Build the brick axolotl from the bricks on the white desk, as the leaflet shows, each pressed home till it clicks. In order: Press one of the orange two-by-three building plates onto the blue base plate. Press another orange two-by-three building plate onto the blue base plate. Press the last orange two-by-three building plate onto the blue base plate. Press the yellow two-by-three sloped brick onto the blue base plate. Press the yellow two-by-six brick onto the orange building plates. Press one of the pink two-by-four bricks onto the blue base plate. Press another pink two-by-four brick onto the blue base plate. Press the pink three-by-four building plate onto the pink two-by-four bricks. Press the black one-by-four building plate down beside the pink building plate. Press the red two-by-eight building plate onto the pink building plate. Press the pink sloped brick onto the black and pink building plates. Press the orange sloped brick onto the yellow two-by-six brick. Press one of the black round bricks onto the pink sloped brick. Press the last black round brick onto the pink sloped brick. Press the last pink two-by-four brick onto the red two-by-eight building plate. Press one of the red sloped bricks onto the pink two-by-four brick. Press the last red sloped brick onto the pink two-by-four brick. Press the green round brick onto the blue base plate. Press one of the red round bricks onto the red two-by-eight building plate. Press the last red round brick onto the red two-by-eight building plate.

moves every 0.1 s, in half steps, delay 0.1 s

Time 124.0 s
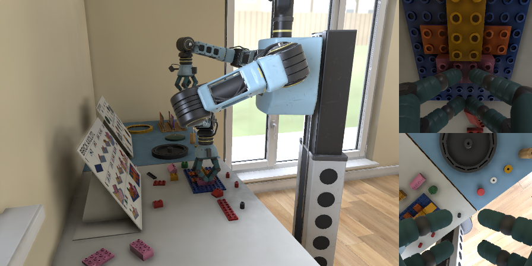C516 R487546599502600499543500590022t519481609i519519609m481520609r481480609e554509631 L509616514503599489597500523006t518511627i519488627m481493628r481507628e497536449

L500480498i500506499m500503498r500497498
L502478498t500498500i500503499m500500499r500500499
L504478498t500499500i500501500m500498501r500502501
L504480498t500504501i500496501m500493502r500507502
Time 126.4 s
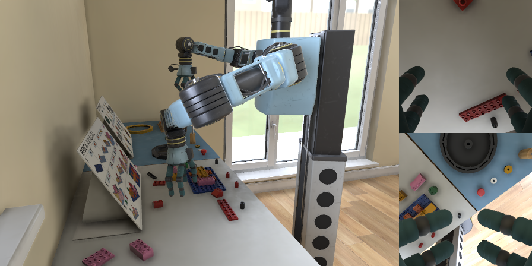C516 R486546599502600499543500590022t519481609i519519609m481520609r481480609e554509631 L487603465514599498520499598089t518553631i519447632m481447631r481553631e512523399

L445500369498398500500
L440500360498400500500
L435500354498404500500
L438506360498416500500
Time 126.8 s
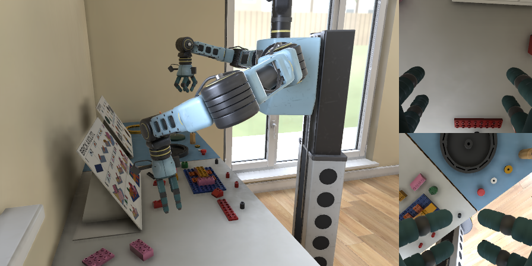C516 R486546599502600499543500590022t519481609i519519609m481520609r481480609e554509631 L478603443513599506462500593089t518553631i519447632m481447631r481553631e523521390

L444512376498432500500
L459522408498456502500
L475528438498474502500
L488522469
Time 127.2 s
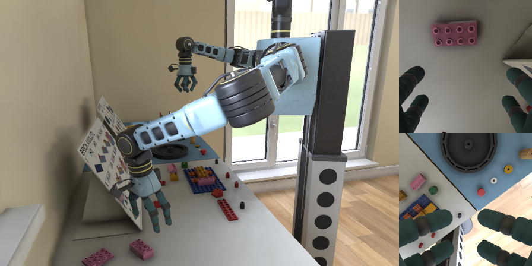C516 R486546599502600499543500590022t519481609i519519609m481520609r481480609e554509631 L469606423511599510431500572089t518553631i519447632m481447631r481553631e526520388

hold
L500504496
hold
hold
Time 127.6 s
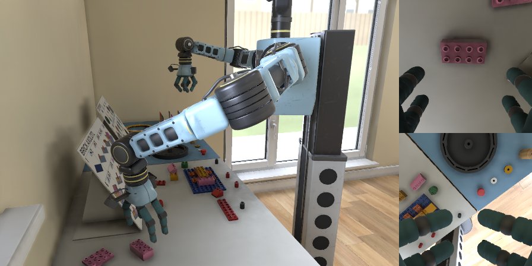C516 R486546599502600499543500590022t519481609i519519609m481520609r481480609e554509631 L468608421510599510429500570089t518553631i519447632m481447631r481553631e526521388

hold
hold
hold
L502500504
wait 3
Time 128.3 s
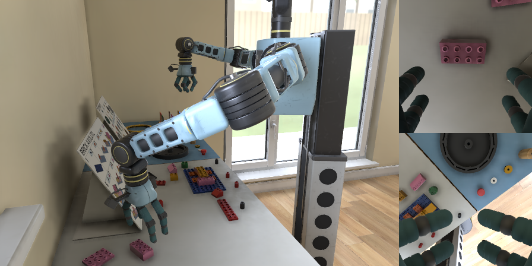C516 R486546599502600499543500590022t519481609i519519609m481520609r481480609e554509631 L468608421510599509429500570089t518553631i519447632m481447631r481553631e526521388

hold
L502512498t500496500i500503500m500504500r500496500
L501526494502502500500
L503540490t500497500i500503500
L503546490t500494501i500509501m500509501r500491501
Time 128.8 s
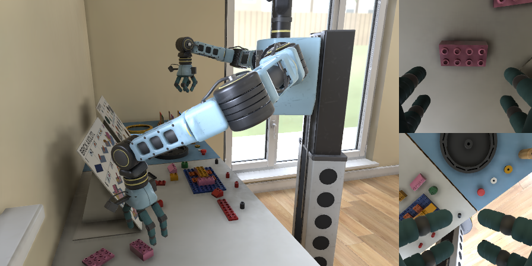C516 R486546599502600499543500590022t519481609i519519609m481520609r481480609e554509631 L468612420510599510429500571084t518549631i519449632m481450631r481550631e525522389

L503546492t500499500i500501500m500501500r500499500e487512512
L502540496t500501500
L500528500m500497499r500503499
L502516502
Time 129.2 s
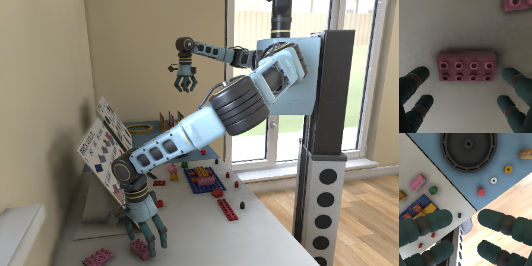C516 R486546599502600499543500590022t519481609i519519609m481520609r481480609e554509631 L468619419510599510430500571081t518549631i519451632m481452632r481548632e523524391

L502508500
Lr500501500
hold
Lt500495500i500504500m500506500r500494500
Lt500489500i500510500m500512500r500488500
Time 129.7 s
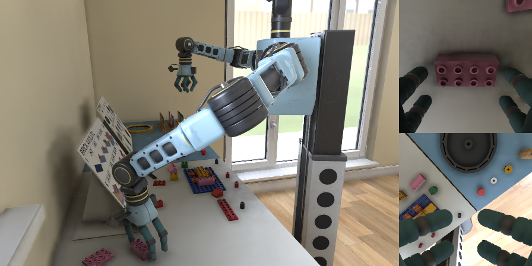C516 R486546599502600499543500590022t519481609i519519609m481520609r481480609e554509631 L468620419510599510429500571082t518549631i519451632m481451631r481549631e523525391

Lt500489500i500510500m500512500
Lt500489500i500510500m500512500r500488500
Lt500496500i500510500m500505500r500495500
Lt500501500i500499500m500505500r500495500
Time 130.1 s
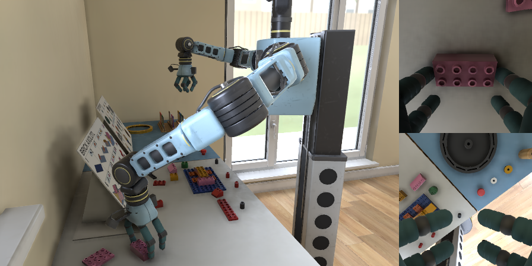C516 R486546599502600499543500590022t519481609i519519609m481520609r481480609e554509631 L468620419510599510430500571061t519537631i519460632m481464631r481536631e523525391

Lt500495499i500507499m500507499r500493499
Lt500483497i500522496m500522495r500478495
Lt500473493i500537489m500534488r500466488
Lt500473492i500540487m500532487r500468487
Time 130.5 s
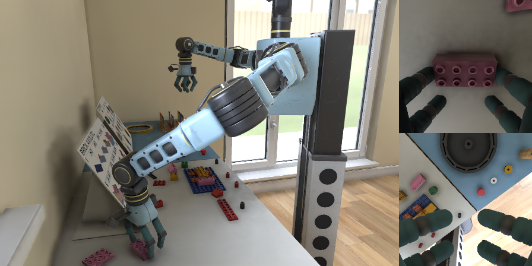C516 R486546599502600499543500590022t519481609i519519609m481520609r481480609e554509631 L468620419510599510429500571058t519536631i519461631m481478629r481523629e523525391

Lt500474494i500538489m500517493r500483493
Lt500481497i500529494m500497503r500503503
L502498502t500486498i500522496m500491505r500509505
L502494502t500489499i500518497m500488505r500512505
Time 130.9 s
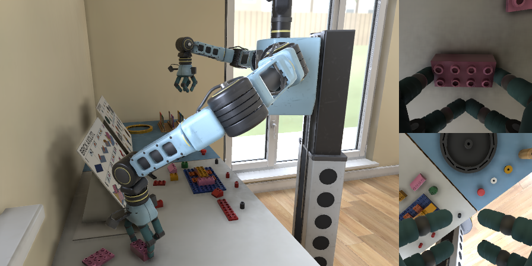C516 R486546599502600499543500590022t519481609i519519609m481520609r481480609e554509631 L468620419510599510429500571057t519535630i519461631m481493625r481508625e523525391

L502488502t500491499i500514498m500487504r500513504
L500480500t500493500i500512499m500489503r500511503
L500470500t500494500i500510499m500491502r500509502
L502460500i500509499m500493501r500507501
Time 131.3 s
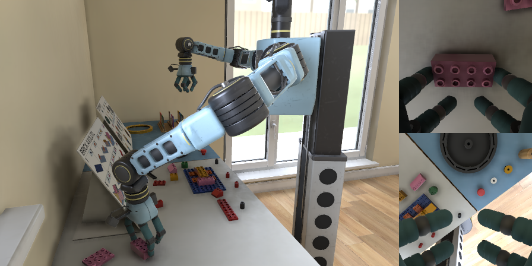C516 R486546599502600499543500590022t519481609i519519609m481520609r481480609e554509631 L468618420510599510430500571059t519535631i519460631m481479630r481521630e524524390

L502458500
L502468500t500491499i500513499m500501500r500499500
Lt500488499i500519498m500507499r500493499
Lt500487498i500522497m500510498r500490498
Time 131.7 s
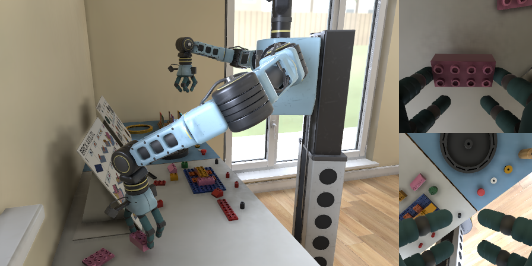C516 R486546599502600499543500590022t519481609i519519609m481520609r481480609e554509631 L468612419509599510429499571059t519535631i519460631m481475630r481525630e525522389

Li500520497m500507498r500493498
L502498500t500490499i500516499m500501500r500499500
Lt500493499i500513499m500495501r500505501
L507494509500504500500t500495500i500510500m500492502r500508502
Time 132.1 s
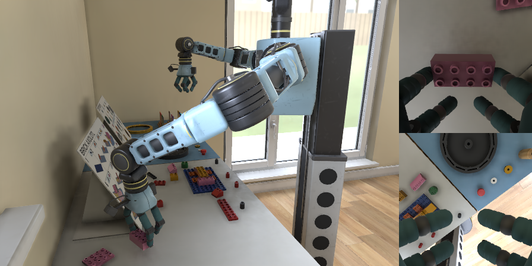C516 R486546599502600499543500590022t519481609i519519609m481520609r481480609e554509631 L468612419510599510429500571058t519534631i519460631m481482629r481518629e525522389

L517486526500510500500i500509500m500492502r500508502
L530480551500524500500t500495500i500508500m500494501r500507501
L545480577500540500500t500494499i500511499m500498500r500502500
L558482600500560500500t500491499i500516498m500504499r500496499
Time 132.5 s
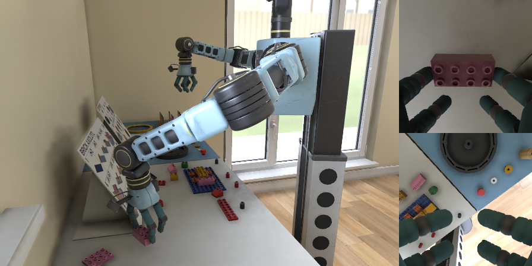C516 R486546599502600500543500590022t519481609i519519609m481520609r481480609e554509631 L471610425510599509435500576059t519535631i519459631m481474631r481527631e525521388

L564484618502578500500t500488498i500520497m500509498r500490498
L566486623502590500500t500487498i500521497m500510498r500490498
L564488622502596498500t500488498i500518498m500505499r500495499e450512540
L563490616500598498500t500491499i500515499m500499500r500502500e445512546
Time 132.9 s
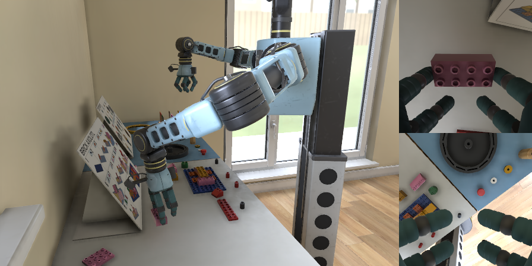C516 R486546599502600499543500590022t519481609i519519609m481520609r481480609e554509631 L480607444513599504474499597058t519535631i519460631m481482629r481518629e521523392

L561490610500598498500t500493499i500512499m500494501r500506501e442510553
L562490606500598500500t500494499i500510499m500493501r500507501
L564492605502598500500t500495499i500509499m500493501r500507501
L568492607502596500500m500495501
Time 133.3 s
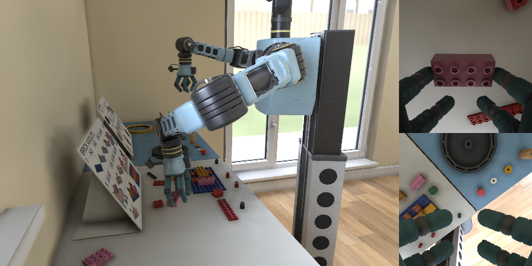C516 R486546599502600500543500590022t519481609i519519609m481520609r481480609e554509631 L490606462514599495531500595059t519535631i519460631m481477630r481523630e511525401

L569490611502596498500t500492499i500514499m500501500r500499500
L569490615500596500500t500489499i500519498m500507499r500493499
L572490619500596500500t500487498i500523497m500511497r500489497
L572492619502590500500i500521497m500508498r500492498
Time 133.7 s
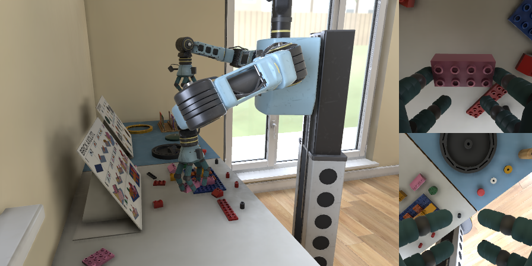C516 R486546599502600500543500590022t519481609i519519609m481520609r481480609e554509631 L500604481509599489577500564058t519535631i519460631m481478630r481522630e501528417

L569498615502576498500t500490499i500517498m500501500r500499500
L557508598502556500500t500492499i500514498m500495501r500505501
L542520572502534500500t500493499i500511499m500492502r500508502
L525532541502518500500t500494500i500510500m500492502r500508502
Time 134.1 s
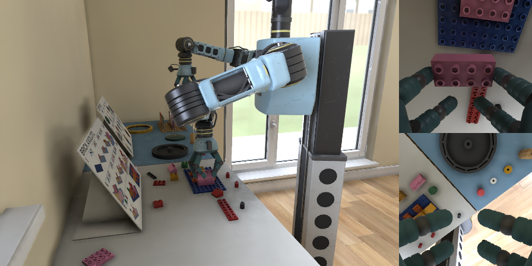C516 R486547600502600499543500590022t519481609i519519609m481520609r481480609e554509631 L511605500504599486596500527058t519535631i519460631m481481629r481520629e496532436

L512542519t500495500i500509500
L505546506t500494499i500511499m500498500r500502500
L502544500t500491499i500516498m500504499r500496499
L500536500t500489498i500519497m500507498r500492498
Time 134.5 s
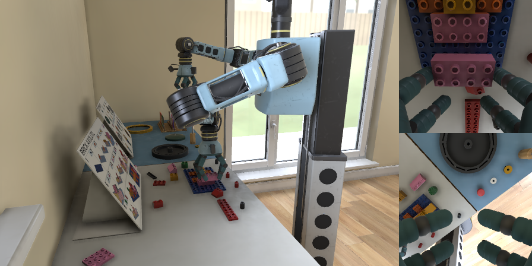C516 R486546599502600499543500590022t519481609i519519609m481520609r481480609e554509631 L513612504504599486597499522059t519535631i519460631m481475630r481526630e497535440

L500524500t500488498i500520497m500507498
L500514498t500489498i500517498m500504499r500496499
L502508498t500491499i500514499m500499501r500502501
Lt500493499i500512499m500495501r500505501
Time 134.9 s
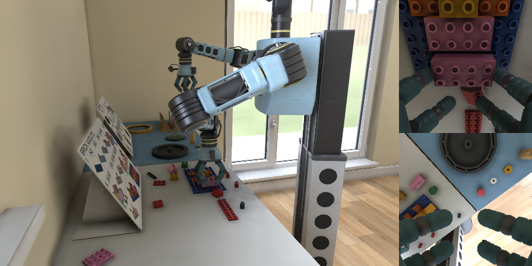C516 R486547599502600499543500590022t519481609i519519609m481520609r481480609e554509631 L512616504504599486597499522058t519535631i519460631m481481629r481519629e498537441

Lt500494500i500510500m500493502r500507502
Lt500495500i500509500m500494501r500506501
hold
Lt500491499i500515498m500502499r500498499
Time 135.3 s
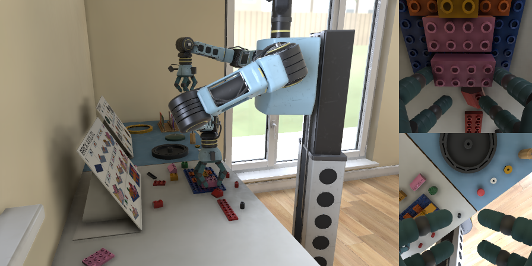C516 R486547599502600499543500590022t519481609i519519609m481520609r481480609e554509631 L513616504504599486597499522059t519535631i519460631m481475630r481525630e498537441

Lt500488498i500519497m500508498r500492498
L500498496t500486498i500522497m500510498r500489498
Lt500487498i500520497m500507498r500493498
Lt500489498i500517498m500501500r500499500
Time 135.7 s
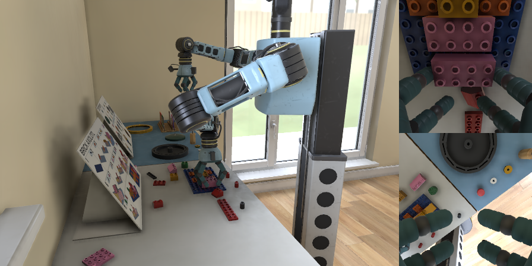C516 R486547599502600499543500590022t519481609i519519609m481520609r481480609e554509631 L512616504504599486597499522058t519535631i519461631m481482629r481518629e498537440

L502500496t500491499i500514499m500495501r500505501
Lt500493499i500511499m500493502r500508502
Lt500494500i500510500m500492502r500508502
Lt500495499i500509499m500494501r500507501
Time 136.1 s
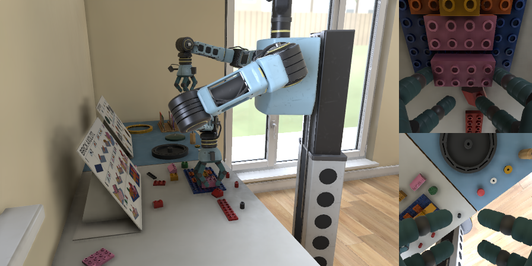C516 R486547599502600499543500590022t519481609i519519609m481520609r481480609e554509631 L512616504504599486597499522059t519535631i519460631m481478630r481522630e498537440

L502500500i500510499m500497500r500503500
L500500504502498502500t500491499i500515498m500503499r500497499
L497502506504498502500t500488498i500520497m500508498r500491498
L497506506t500485498i500523497m500512497r500488497
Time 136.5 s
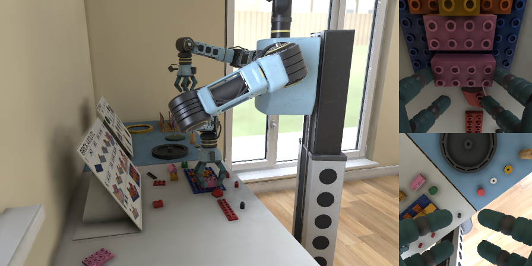C516 R486547599502600499543500590022t519481609i519519609m481520609r481480609e554509631 L512616504504599487597500523059t519535631i519460631m481476630r481525630e498537440

L498510502t500486498i500521497m500508498r500492498
L500508502t500489499i500518498m500501500r500499500
L502504502t500491499i500514499m500495502r500505502
L500502504t500493499i500512499m500492502r500508502
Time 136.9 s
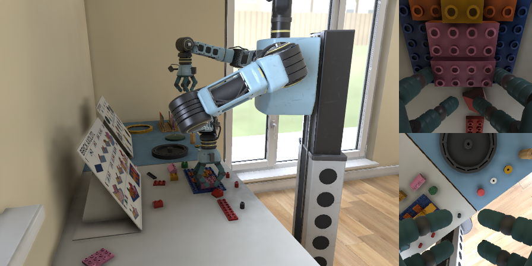C516 R486546599502600499543500590022t519481609i519519609m481520609r481480609e554509631 L512618505503599488597499523058t518535631i519460631m481484628r481517628e498538441

L500502504t500494500i500510500m500492502r500508502
L498502502t500495500i500509500m500493501r500507501
L496502500i500508500r500505501
L498506498t500492499i500513499m500501500r500499500
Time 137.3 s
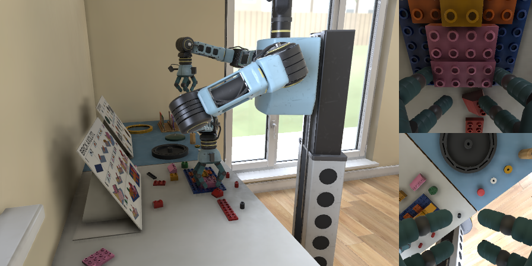C516 R487546599502600499543500590022t519481609i519519609m481520609r481480609e554509631 L512618506503599488597500523059t518535631i519460631m481475630r481525630e498538441

L500508496t500488498i500518498m500507498r500493498
L502504496t500486498i500523497m500512497r500488497
L502498496i500521497m500509498r500491498
Lt500489499i500518498m500502500r500498500
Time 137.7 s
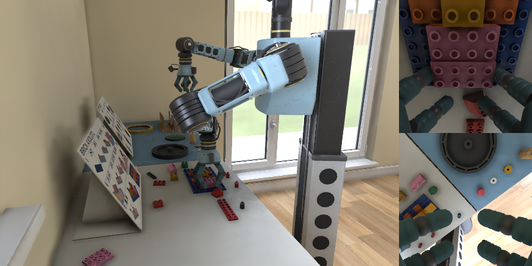C516 R487546599502600499543500590022t519481609i519519609m481520609r481480609e554509631 L511618506503599488597499523058t518535631i519460631m481482628r481519629e498538441

Lt500491499i500514499m500495501r500505501
Lt500493499i500512499m500492502r500508502
Lt500494500i500510500m500492502r500508502
Lt500495500i500509500m500493502r500507502
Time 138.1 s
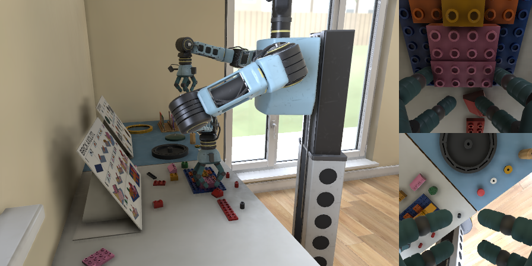C516 R486547599502600499543500590022t519481609i519519609m481520609r481480609e554509631 L511618506503599488597499523059t518535631i519460631m481479629r481522630e498538441

Lm500496501r500504501
Lt500497500i500505500m500499500r500501500
Lt500500499i500501500m500503499r500497499
Lt500502500i500498500m500501499r500499499
Lt500504500i500496500m500498500r500502500
Lt500510500i500489500m500484501r500516501
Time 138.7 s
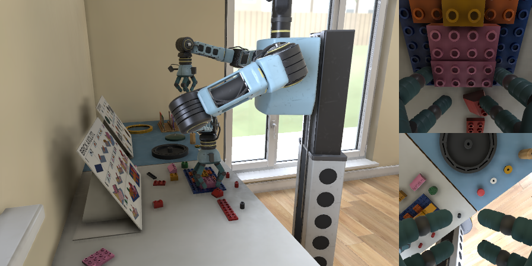C516 R486547599502600499543500590022t519481609i519519609m481520609r481480609e554509631 L511618506503599488597499523063t518538631i519458631m481475630r481525630e498538441

Lt500511500i500488500m500480501r500520501
Lt500506500i500494500m500482501
Li500502500r500510500
Li500505500m500495500
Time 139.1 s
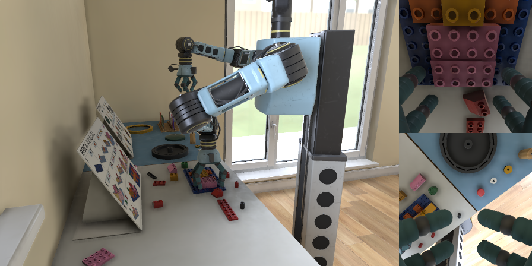C516 R486547599502600499543500590022t519481609i519519609m481520609r481480609e554509631 L511618506503599488597499523081t518547631i519449632m481456631r481544631e498538441

hold
L502492498
L502482498
L502470498
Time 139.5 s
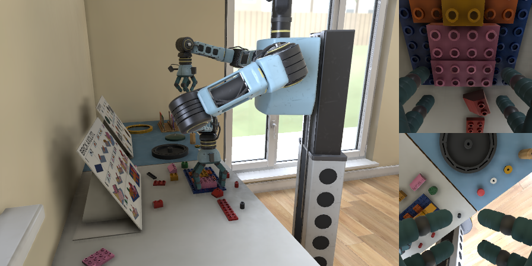C516 R486547599502600499543500590022t519481609i519519609m481520609r481480609e554509631 L511617506503599488597500523077t518546631i519453632m481455631r481545631e498537441

L500466500
L498470500t500489500i500510500m500511500r500489500
L496478500498500500500i500511500
L498490500t500489500i500510500m500511500r500489500
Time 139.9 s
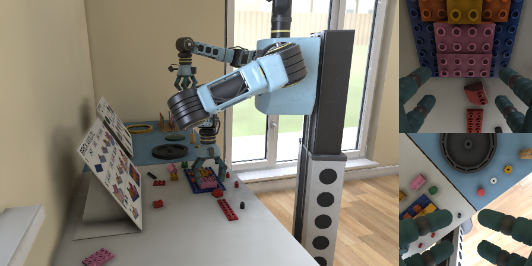C516 R486547599502600499543500590022t519481609i519519609m481520609r481480609e554509631 L511612506503599488597500523063t518539631i519459632m481461631r481539632e497535440

L500498500t500488500i500511500m500512500r500488500
L500504500498500500500t500488500i500511500m500512500r500488500
L500508498t500488500i500512500m500512500r500488500
L502510498t500488499i500513499m500513499r500487499
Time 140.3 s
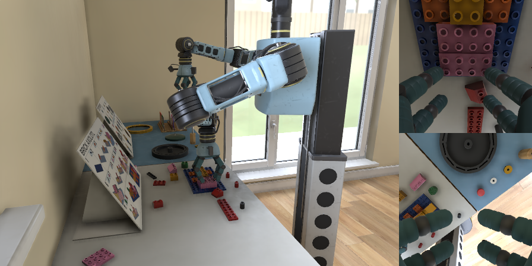C516 R486547599502600499543500590022t519481609i519519609m481520609r481480609e554509631 L511612506503599486597500523037t518525631i519471632m481474632r481526632e497535441

L502514498t500494499i500513499m500506499r500494499
L502514498t500495500i500506500m500506500r500494500
L502516498i500505500m500504500r500496500
L502518496t500494498i500508497m500509497r500490497
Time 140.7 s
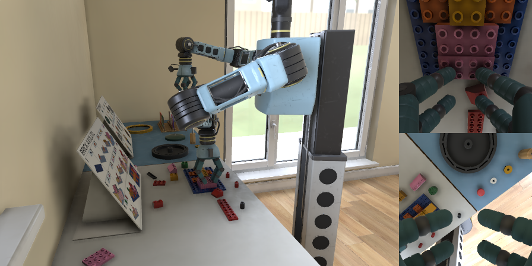C516 R487546599502600499543500590022t519481609i519519609m481520609r481480609e554509631 L511614506503599486597500523017t518516631i519483631m481482631r481518631e497536442

L502518496t500487495i500519492m500521491r500479491
L499522494t500484493i500524489m500525488r500475488
L499524494t500489496i500517493m500516493r500484493
L501528494t500493498i500513495m500507497r500493497
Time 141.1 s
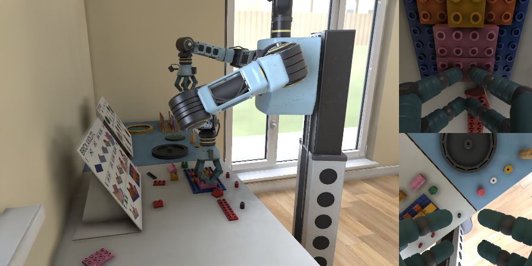C516 R487547599502600499543500590022t519481609i519519609m481520609r481480609e554509631 L511616506503599487597500523007t518512628i519488628m481494627r481505627e497536441

L502528496t500495499i500509497m500503499r500497499
L502530496t500497500i500506499m500501500r500499500
Lt500498501i500504500m500499501r500501501
L500518496t500499501i500504500m500499501r500502501
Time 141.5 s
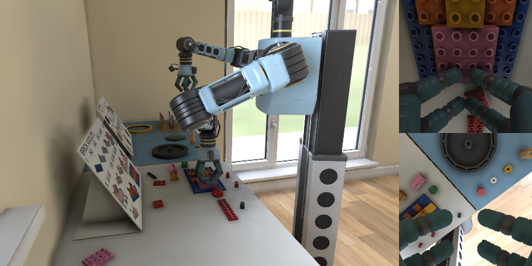C516 R487546599502600499543500590022t519481609i519519609m481520609r481480609e554509630 L511616506503599489597500523007t518511628i519488628m481493628r481507628e498537441

L498496496t501500501i500503500m500499500
L498482496m500498500r500502500
L500476496t500501502i500501501m500497501r500502501
L502472498t500501501i500499501m500496501r500504501
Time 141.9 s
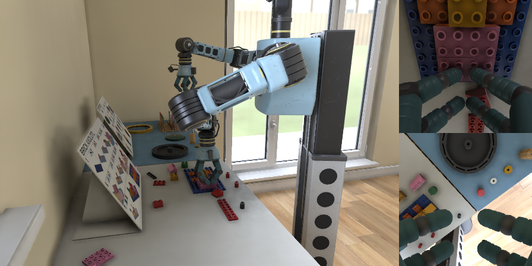C516 R486547600502600499543500590022t519481609i519519609m481520609r481480609e554509631 L510614506503599487597500523006t519512629i519489628m481491628r481509629e497536441

L504476498t500504502i500495503m500493503r500507503
L504480500t500515501i500484502m500483502r500518502
L502482500t500526501i500473502m500472502r500528502
L500486500t500529500i500470500m500470500r500530500
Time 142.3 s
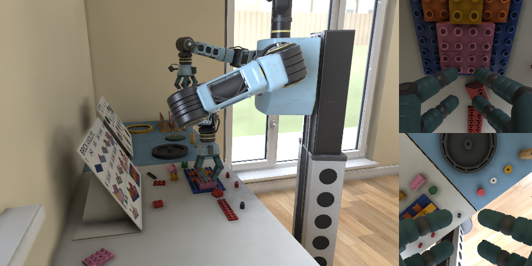C516 R487546599502600499543500590022t519481609i519519609m481520609r481480609e554509631 L511610506503599487597500523034t519526631i519476631m481476631r481524631e496534441

Lm500478500
hold
hold
hold
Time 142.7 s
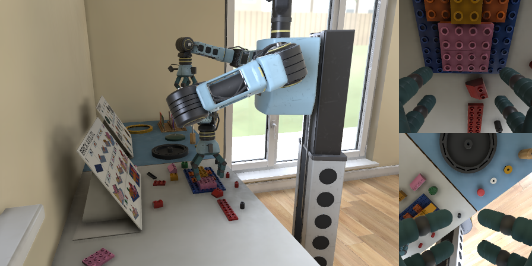C516 R486546599502600499543500590022t519481609i519519609m481520609r481480609e554509631 L510609506503599486597500523075t519546631i519455631m481455631r481545631e496534441

hold
Lm500499500r500501500
Lt500503501i500496501m500496501r500504501
Lt500510501i500490501m500490501r500510501
Lt500515501i500484501m500484501r500516501
Lt500516499i500483499m500484499r500517499
Li500488499m500488499r500512499
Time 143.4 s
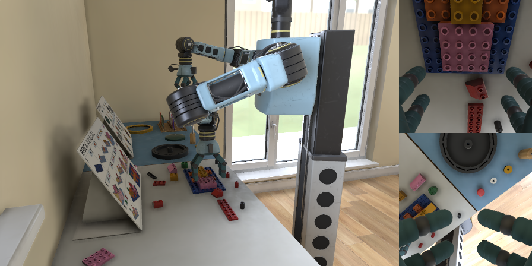C516 R486546599502600499543500590022t519481609i519519609m481520609r481480609e554509631 L510609506503599486597500523099t519558632i519443632m481443633r481557632e496534441

hold
hold
hold
L499480490500498500500t500495500i500507500m500506500r500493500
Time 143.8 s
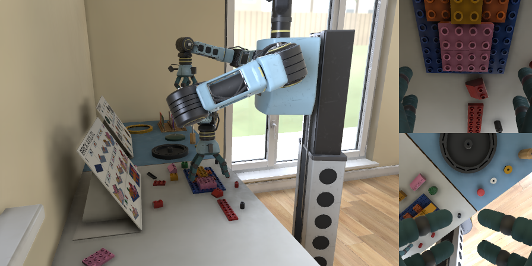C516 R486546599502600499543500590022t519481609i519519609m481520609r481480609e554509631 L510609506503599486597500523112t519566631i519434631m481434631r481566631e496534441

L492462479500494500500t500488500i500513500m500512500r500487500
L476456452502484500500t500488500i500512500r500488500
L463464424502470500500t500489500i500512500m500510499r500489500
L447480391502454500500t500489499i500512500m500510499r500488500
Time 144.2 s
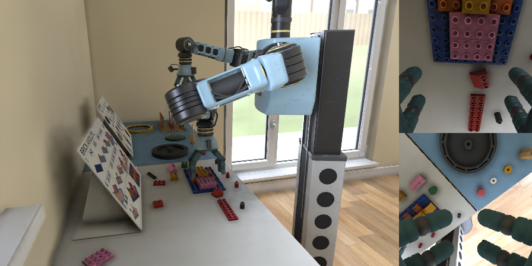C516 R486547600502600499543500590022t519481609i519519609m481520609r481480609e554509631 L507603500504599488595500531090t519553631i519447631m481446631r481553631e496530433

L437494372502438502500t500488494i500512495m500511499r500488495
L432504365502426502500t500488488i500512489m500512492r500489490
L430508363502418504500t500484483i500517483m500513487r500483483
L429508367502414504500t500487486i500514484m500516483r500485484
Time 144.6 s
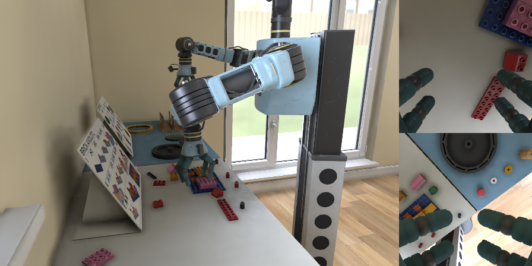C516 R486546599502600499543500590022t519481609i519519609m481520609r481480609e554509631 L496603478508599492576499565057t519536620i519463622m481460625r481538623e504526411

L429508369503410506500t500494494i500508491m500513486r500492491
L429508371503408506500t500497497i500504495m500505494r500496495
L429504373501406506500t500500499i500500499m500501498r500500499
L432502377501406506500t500496498i500505498m500503500r500495498
